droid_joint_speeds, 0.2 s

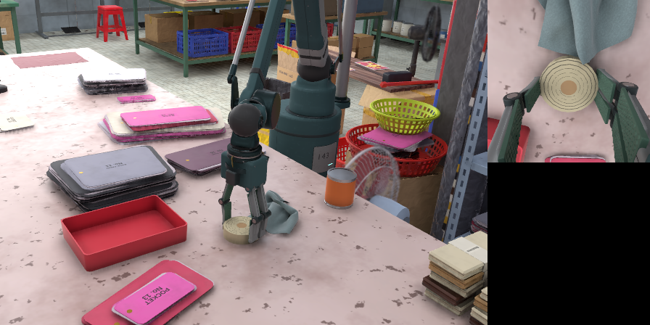R joints 54 39 139 0 90 21, 522 -675 781, 0 0 -100, 96 27 0, 96. Torso joints 88. Camera 1521 -1387 1515, -74 53 -41, 57 82 3

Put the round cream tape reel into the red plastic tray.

[0.02, -0.11, -0.13, 0.00, 0.00, -0.02, 0.47, 0.000]
